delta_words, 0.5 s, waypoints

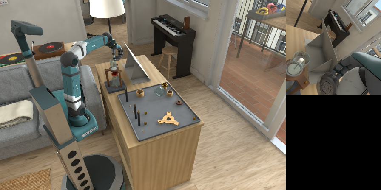R -231 741 1454, 0 100 -1, 48 1 88, 50, tips 15 13 124, 21 79 125, 4 78 125. Base. Camera 1094, -2 62 79, 100 4 0

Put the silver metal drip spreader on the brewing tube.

R left 55 down 4 away 85 tipaway 1 ccw 8 close 15t501514498i500492499m500494499 B500500500
